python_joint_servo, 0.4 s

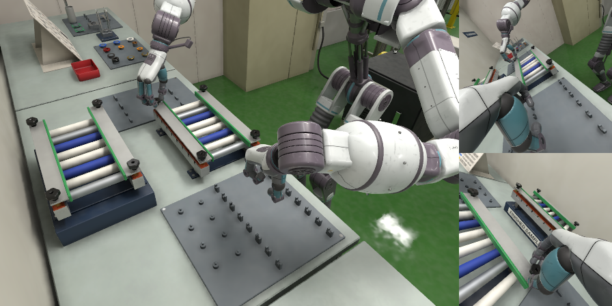R joints 114 58 -104 110 63 -47 41, 727 -211 112, -1 0 -100, 92 40 -1, 24, tips 22 35 153, 33 79 154, 9 80 155. L joints 65 55 -32 93 99 -90 -63, 668 350 126, 0 0 -100, -1 100 0, 24, tips 24 -27 133, 25 -89 135, 9 -54 92. Torso joints 485. Base. Camera 1034 774 723, -40 -64 -66, -85 53 0
right.servo_j([1.993, 1.009, -1.822, 1.928, 1.098, -0.826, 0.713])
right.gripper.move(0.024)
right.move_thumb(0.022, 0.035, 0.153)
right.move_index(0.033, 0.079, 0.154)
right.move_middle(0.009, 0.080, 0.155)
left.servo_j([1.140, 0.959, -0.564, 1.625, 1.729, -1.579, -1.100])
left.gripper.move(0.024)
left.move_thumb(0.024, -0.027, 0.133)
left.move_index(0.025, -0.089, 0.135)
left.move_middle(0.009, -0.054, 0.092)
torso.move(0.485)
base.move(0.000, 0.000, 0.000)

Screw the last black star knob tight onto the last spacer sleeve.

right.servo_j([1.825, 0.914, -1.616, 1.993, 0.791, -1.385, 1.489])
right.gripper.move(0.009)
right.move_thumb(0.024, 0.053, 0.148)
right.move_index(0.032, 0.069, 0.152)
right.move_middle(0.009, 0.069, 0.151)
left.servo_j([1.140, 0.960, -0.563, 1.627, 1.730, -1.579, -1.100])
left.move_index(0.025, -0.090, 0.135)
left.move_middle(0.009, -0.054, 0.093)
